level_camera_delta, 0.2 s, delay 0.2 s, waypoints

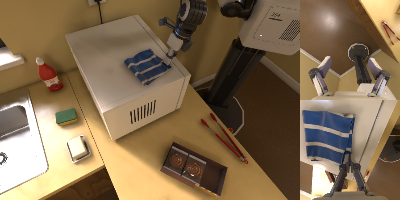R 95 539 550, -25 97 0, 67 17 73, 2. L 767 444 275, 0 100 0, -96 0 27, 96. Camera 844, 3 84 55, 100 -4 0

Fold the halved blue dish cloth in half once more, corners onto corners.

R508498492500500498499 L500500500500500500500
